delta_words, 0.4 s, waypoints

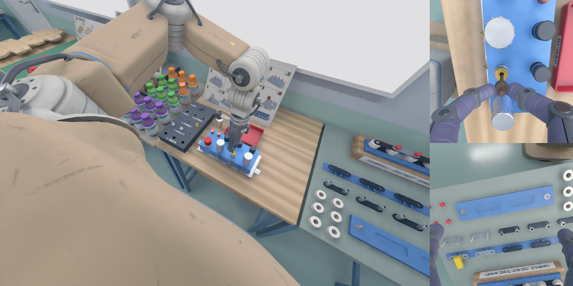R 613 305 -61, 0 100 0, -72 0 70, 126, tips 0 -74 146, 0 74 147. L 75 490 327, 0 100 0, 51 0 86, 11, tips 0 14 146, 0 -13 147. Base. Head 44 55. Camera 580, 0 82 57, 100 0 0

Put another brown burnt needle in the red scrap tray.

R right 0 tipaway 0 L right 10 up 10 away 15 close 11t500495498i500508497 B501500500
